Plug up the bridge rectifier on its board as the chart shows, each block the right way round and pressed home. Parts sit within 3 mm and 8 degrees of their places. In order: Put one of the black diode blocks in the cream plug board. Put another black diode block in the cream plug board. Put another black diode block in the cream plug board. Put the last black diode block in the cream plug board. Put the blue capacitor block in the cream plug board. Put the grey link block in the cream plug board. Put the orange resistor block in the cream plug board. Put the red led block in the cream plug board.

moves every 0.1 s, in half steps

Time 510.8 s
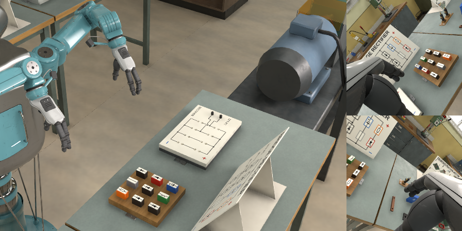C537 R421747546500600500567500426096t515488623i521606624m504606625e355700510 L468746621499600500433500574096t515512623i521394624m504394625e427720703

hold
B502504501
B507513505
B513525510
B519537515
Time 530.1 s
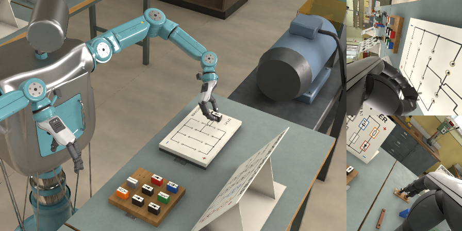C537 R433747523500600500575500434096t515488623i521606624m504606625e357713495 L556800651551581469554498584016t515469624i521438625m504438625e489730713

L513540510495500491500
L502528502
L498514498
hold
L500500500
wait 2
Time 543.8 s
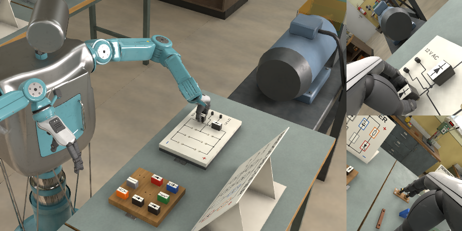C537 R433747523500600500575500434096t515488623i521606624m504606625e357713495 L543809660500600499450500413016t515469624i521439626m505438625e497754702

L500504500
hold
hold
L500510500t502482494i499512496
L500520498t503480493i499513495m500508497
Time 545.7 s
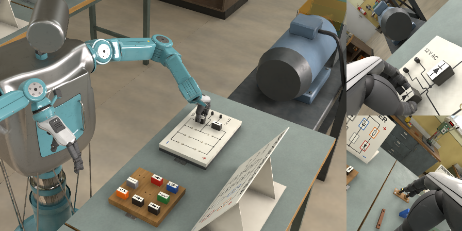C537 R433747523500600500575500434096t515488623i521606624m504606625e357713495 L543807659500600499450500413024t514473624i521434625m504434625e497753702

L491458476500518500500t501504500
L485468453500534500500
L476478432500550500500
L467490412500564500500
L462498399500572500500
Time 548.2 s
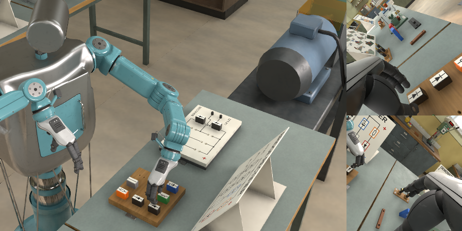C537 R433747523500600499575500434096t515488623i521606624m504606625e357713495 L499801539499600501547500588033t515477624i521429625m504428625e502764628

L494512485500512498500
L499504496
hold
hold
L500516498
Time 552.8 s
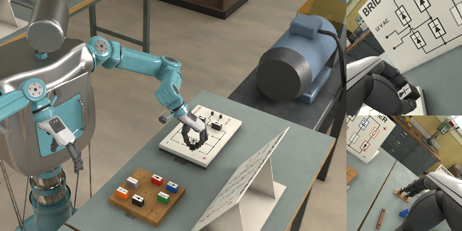C537 R433747523500600500575500434096t515488623i521606624m504606625e357713495 L533794602500600498401500510016t515468624i521438625m504437625e506763677

L546502584502424502500
L544502583502424502500
L542502583502424502500e503488507
L542502583502424502500e512456512
L542502583502424500500e516436516
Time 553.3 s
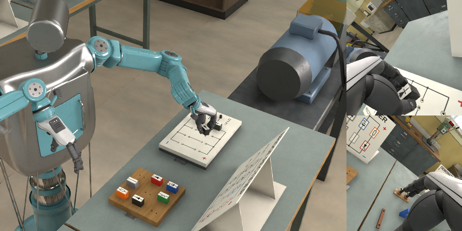C537 R433747523500600500575500434096t515488623i521606624m504606625e357713495 L545795625500600499418499442016t515468624i521438625m504437625e507759680

L539506577502430500500e512442512
L533514566502442500500e507464507
L524528546500460500500e502488502
L516540527500476500500
L508544513500488500500
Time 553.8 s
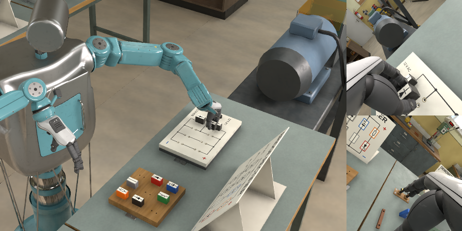C537 R433747523500600500575500434096t515488623i521606624m504606625e357713495 L552802638500600499448499415016t515468624i521438625m504437625e508751682

L502540502
L500524500
hold
hold
hold
L498504500500498500500
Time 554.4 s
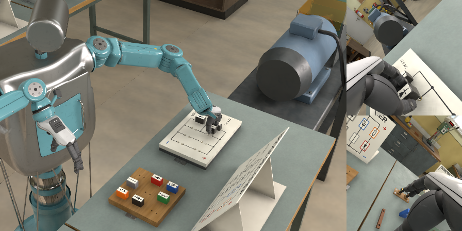C537 R433747523500600500575500434096t515488623i521606624m504606625e357713495 L552806638500600499448499414016t515468624i521438625m504437625e508753682

L498508502500496500500
L498512502
L500514500
L500510500
hold
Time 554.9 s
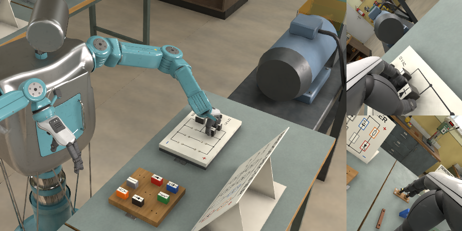C537 R433747523500600500575500434096t515488623i521606624m504606625e357713495 L552809638500600499450499413016t515468624i521438625m504437625e507754682

L500500500
hold
L500502500t502483495i499511496m501506497
L500510500t502482494i499512496m501507497
L500518500
L500518500
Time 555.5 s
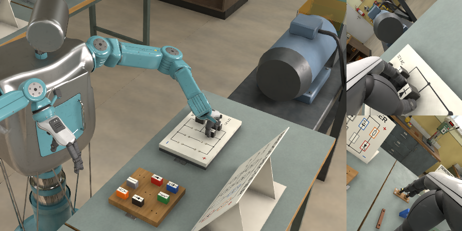C537 R433747523500600500575500434096t515488623i521606624m504606625e357713495 L552811638500600499450499413016t515468624i521438625m504437625e507755681

L500514500
Lt502481494i499512496
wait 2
L500508500t501490497i500506498m500503499
L500506500t501500500i501500500m500501500
L500504500t500501500i500499500m500499500
L500498500t500501500i500498500m500498500
L500480500t500502500i500498500m500497500
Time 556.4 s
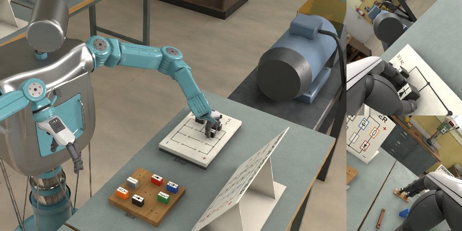C537 R433747523500600500575500434096t515488623i521606624m504606625e357713495 L552811638500600499450500413020t515471624i521436625m504436625e507755681

L498460500t500503500i500498500m500497500
L493452493500508500500t500507500i500494500m500494500
L487456482500518500500i500494500
L475468464500534500500m500496500
L464480446500550500500e501490504
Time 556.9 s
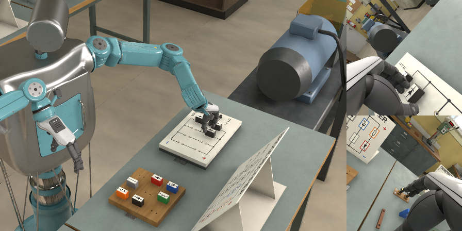C537 R433747523500600500575500434096t515488623i521606624m504606625e357713495 L548800633500600499434500425033t515477624i521429625m504429625e508752683

L453490434500564500500e502490500
L448496428500572500500
L445500423500576502500
L445500421500576502500
L445500421500576500500
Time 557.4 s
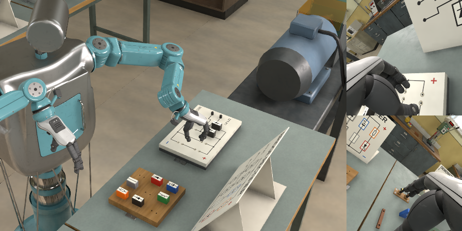C537 R433747523500600500575500434096t515488623i521606624m504606625e357713495 L533799612500600500401500483034t515478624i521429625m504429625e508751682

L443502423500576500500
L443502423500576502500e506496489
L445500423500574502500
L445500423498574502500
L445500423498576502500
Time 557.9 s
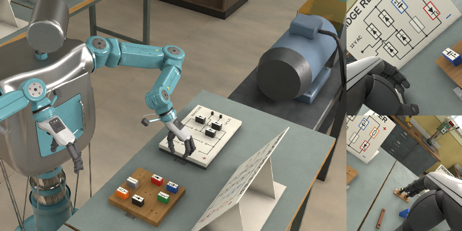C537 R433747523500600500575500434096t515488623i521606624m504606625e357713495 L518799592500600500415500552034t515478624i521429625m504429625e509752677

L445500423500576502500
L447500421500576500500
L447500421498576502500
L445500423498576502500e507498451
L445500423498576502500e509492443
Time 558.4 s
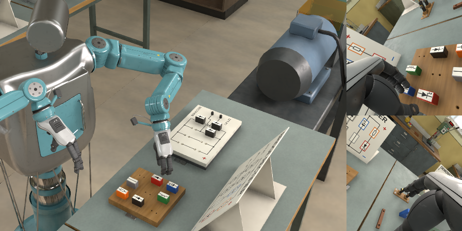C537 R433747523500600499575500434096t515488623i521606624m504606625e357713495 L502799571500600501471499596034t515478624i521429625m504429625e511753667

L445500421500574502500e506496430
L447498421500574502500
L447498423500574500500
L452502430498568500500
L458506441498560500500
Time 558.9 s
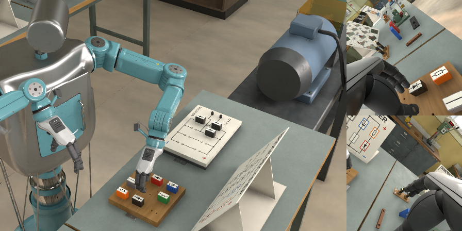C537 R433747523500600499575500434096t515488623i521606624m504606625e357713495 L488800551500600501536499593034t515478624i521429625m504429625e511753645

L470512457498542500500
L482518473500526500500
L492512489500512500500
L498504498
hold
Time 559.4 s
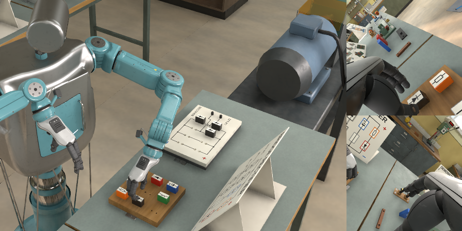C537 R433747523500600500575500434096t515488623i521606624m504606625e357713495 L485802546500600501552499586034t515478624i521429625m504429625e508755636

hold
L500516498
L498534498t500498500i500502500m500502500
L498546498t500496500m500501500
L500546498t500499500m500502500
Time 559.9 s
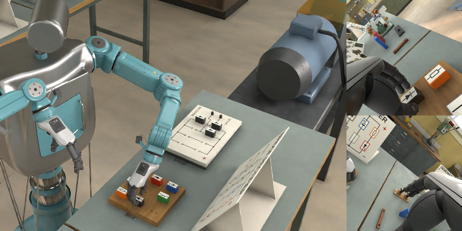C537 R433747523500600500575500434096t515488623i521606624m504606625e357713495 L484810545500600501551499586030t515475624i521431625m504430625e507758635

L498534500t500499500i500501500m500501500
L500518500t500493499i500505499m500503500
Lt500499500i500501500m499500500
L500502500t500494499i500504499m500502499
Lt500501501i500500501m500502501
Lt500498501i500503501m500504501
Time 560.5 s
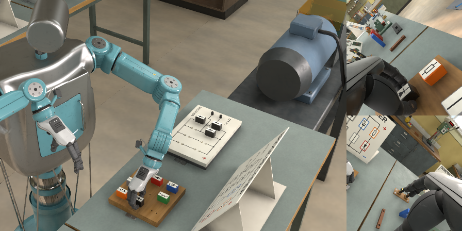C537 R433747523500600500575500434096t515488623i521606624m504606625e357713495 L484813545500600501551499586022t515471624i521434625m504433625e506761635

Lt500498501i500503501m500504501
Lt500496500i500506500m500506500
Lt500495500i500502499m500502499
Lt500496499i500504499m500502499
Lt501490497i500508498m500504498
